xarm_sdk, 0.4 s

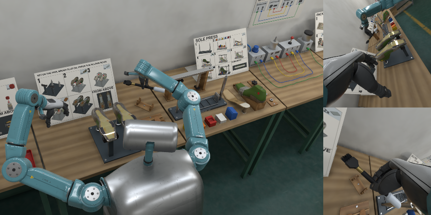R 672 -248 206, -5 0 -100, 78 -63 -4, 8, tips 16 34 124, 22 57 125, 5 58 126. L 515 259 292, 0 0 -100, -42 91 0, 85, tips 15 3 125, 21 -97 125, 4 -97 125. Base. Camera -572 400 1433, 60 -38 -70, -45 -89 9
right.set_servo_cartesian([672.3, -247.7, 205.6, -177.8, 2.0, 51.2])
right.set_gripper_position(74)
right.move_thumb(16.4, 34.1, 123.9)
right.move_index(22.5, 57.4, 124.9)
right.move_middle(5.0, 57.7, 125.7)
left.set_servo_cartesian([514.6, 259.4, 292.4, 179.9, -0.1, -155.3])
left.set_gripper_position(755)
left.move_thumb(15.4, 3.1, 124.6)
left.move_index(20.8, -96.9, 125.4)
left.move_middle(3.6, -97.5, 125.2)
base.move(0.0, 0.0, 0.0)

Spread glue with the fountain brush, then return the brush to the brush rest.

right.set_servo_cartesian([657.1, -232.1, 236.7, -176.2, 3.9, 63.6])
right.set_gripper_position(0)
right.move_thumb(19.7, 61.0, 112.1)
right.move_index(20.3, 40.1, 118.1)
right.move_middle(5.0, 45.8, 119.8)
left.set_servo_cartesian([514.6, 259.5, 292.4, 179.9, 0.0, -155.2])
left.move_thumb(15.3, 3.1, 124.5)
left.move_index(20.7, -96.7, 125.4)
left.move_middle(3.6, -97.6, 125.0)
base.move(-0.1, 0.0, 0.0)
